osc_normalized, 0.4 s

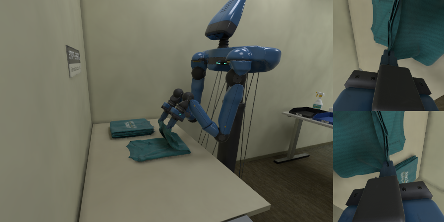R 434 -74 177, 55 0 -84, 84 0 55, 4. L 433 78 177, 55 0 -84, -84 0 -55, 5. Base. Camera 796 1038 571, -32 -91 -27, -94 33 3

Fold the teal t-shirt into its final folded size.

[0.191, 0.023, -0.118, -0.007, 0.096, 0.011, 0.97, 0.191, 0.016, -0.115, 0.005, 0.094, 0.012, 0.85, 0.000, 0.000, 0.000]
